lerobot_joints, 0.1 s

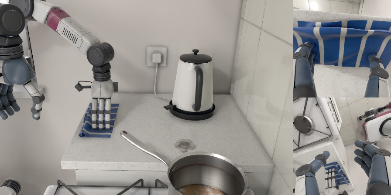R joints 159 38 62 107 129 86 73, 508 -174 1083, 1 0 -100, -96 27 -1, 60, tips 0 -40 145, 23 38 147, 0 38 147, -23 38 147. L joints 149 -4 20 74 -14 -59 -66, 667 98 927, 0 0 -100, 0 100 0, 126, tips 0 75 145, 23 -74 146, 0 -74 147, -23 -75 146. Torso joints 120. Camera 843 -807 1416, -2 91 -41, 100 2 0
{"right_j1.pos": 159.4, "right_j2.pos": 37.5, "right_j3.pos": 61.5, "right_j4.pos": 106.9, "right_j5.pos": 129.0, "right_j6.pos": 86.4, "right_j7.pos": 73.4, "right_grip.pos": 47, "right_thumb_x.pos": 0.0, "right_thumb_y.pos": -39.7, "right_thumb_z.pos": 144.6, "right_index_x.pos": 23.0, "right_index_y.pos": 37.7, "right_index_z.pos": 146.8, "right_middle_x.pos": 0.0, "right_middle_y.pos": 37.7, "right_middle_z.pos": 146.7, "right_ring_x.pos": -23.0, "right_ring_y.pos": 38.1, "right_ring_z.pos": 146.6, "left_j1.pos": 148.5, "left_j2.pos": -3.9, "left_j3.pos": 19.8, "left_j4.pos": 74.3, "left_j5.pos": -14.2, "left_j6.pos": -58.7, "left_j7.pos": -66.3, "left_grip.pos": 100, "left_thumb_x.pos": 0.0, "left_thumb_y.pos": 74.9, "left_thumb_z.pos": 144.7, "left_index_x.pos": 23.0, "left_index_y.pos": -74.1, "left_index_z.pos": 146.5, "left_middle_x.pos": 0.0, "left_middle_y.pos": -74.5, "left_middle_z.pos": 146.8, "left_ring_x.pos": -23.0, "left_ring_y.pos": -75.0, "left_ring_z.pos": 146.4, "t1.pos": 120.1}

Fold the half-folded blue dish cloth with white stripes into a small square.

{"right_j1.pos": 159.3, "right_j2.pos": 37.5, "right_j3.pos": 61.6, "right_j4.pos": 106.7, "right_j5.pos": 129.0, "right_j6.pos": 86.5, "right_j7.pos": 73.4, "right_grip.pos": 47, "right_thumb_x.pos": 0.0, "right_thumb_y.pos": -39.1, "right_thumb_z.pos": 144.5, "right_index_x.pos": 23.0, "right_index_y.pos": 37.8, "right_index_z.pos": 146.5, "right_middle_x.pos": 0.0, "right_middle_y.pos": 37.8, "right_middle_z.pos": 146.6, "right_ring_x.pos": -23.0, "right_ring_y.pos": 37.5, "right_ring_z.pos": 146.3, "left_j1.pos": 145.2, "left_j2.pos": -4.7, "left_j3.pos": 19.8, "left_j4.pos": 68.1, "left_j5.pos": -14.2, "left_j6.pos": -61.3, "left_j7.pos": -67.1, "left_grip.pos": 100, "left_thumb_x.pos": 0.0, "left_thumb_y.pos": 72.6, "left_thumb_z.pos": 146.4, "left_index_x.pos": 23.0, "left_index_y.pos": -74.4, "left_index_z.pos": 146.8, "left_middle_x.pos": 0.0, "left_middle_y.pos": -72.9, "left_middle_z.pos": 146.8, "left_ring_x.pos": -23.0, "left_ring_y.pos": -72.9, "left_ring_z.pos": 147.1, "t1.pos": 119.6}
